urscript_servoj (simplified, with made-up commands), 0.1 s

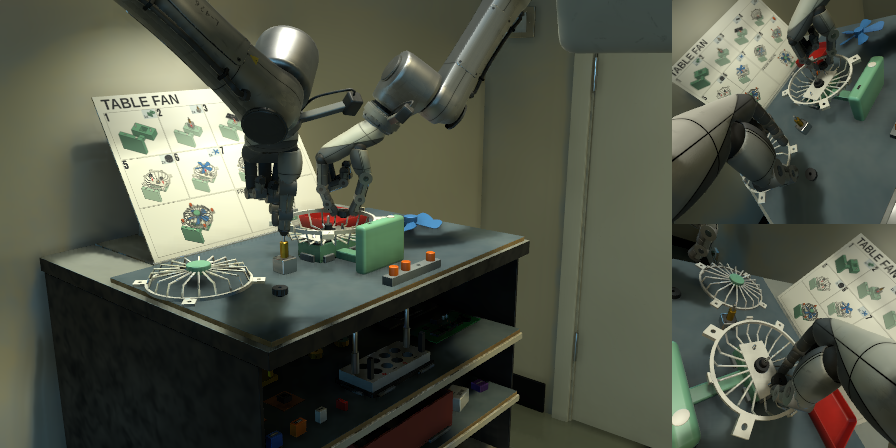R joints 83 40 -126 94 2 -16 106, 631 -63 80, 0 1 -100, 72 70 0, 8, tips 16 32 134, 17 64 135, 7 48 68, -11 46 61. L joints 79 55 -125 124 2 -50 113, 522 139 115, 0 0 -100, -93 37 0, 18, tips 15 -26 134, 16 -75 136, 7 -47 80, -11 -43 71. Torso joints 835. Camera -245 675 346, 75 -62 -25, -64 -77 -2
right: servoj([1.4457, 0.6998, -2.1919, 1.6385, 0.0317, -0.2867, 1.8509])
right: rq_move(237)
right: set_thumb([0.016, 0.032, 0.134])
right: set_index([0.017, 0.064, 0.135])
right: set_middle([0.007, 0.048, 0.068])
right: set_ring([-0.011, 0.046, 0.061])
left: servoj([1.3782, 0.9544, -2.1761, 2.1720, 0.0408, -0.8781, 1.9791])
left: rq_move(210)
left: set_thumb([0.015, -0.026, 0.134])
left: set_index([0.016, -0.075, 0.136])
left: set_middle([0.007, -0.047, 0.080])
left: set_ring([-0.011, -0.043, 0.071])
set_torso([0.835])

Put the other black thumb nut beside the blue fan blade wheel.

right: servoj([1.5095, 0.7355, -2.2276, 1.7054, 0.0224, -0.3049, 1.9025])
right: rq_move(255)
right: set_thumb([0.016, 0.042, 0.131])
right: set_index([0.019, 0.053, 0.131])
left: servoj([1.4165, 0.9160, -2.1859, 2.1463, 0.0559, -0.8302, 1.9623])
left: rq_move(209)
left: set_ring([-0.011, -0.044, 0.070])
